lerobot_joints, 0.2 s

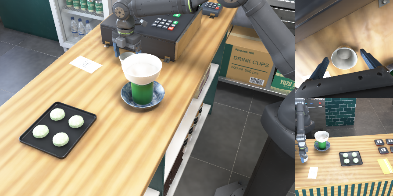R joints 44 54 52 0 74 -79, 523 -487 31, 0 0 -100, -57 82 0, 100. Camera 791 495 729, -25 -69 -67, -94 35 -1
{"j1.pos": 44.0, "j2.pos": 54.1, "j3.pos": 51.5, "j4.pos": -0.1, "j5.pos": 74.3, "j6.pos": -79.1, "grip.pos": 91}

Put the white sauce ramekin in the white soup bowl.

{"j1.pos": 44.0, "j2.pos": 54.0, "j3.pos": 51.5, "j4.pos": -0.1, "j5.pos": 74.4, "j6.pos": -79.1, "grip.pos": 89}
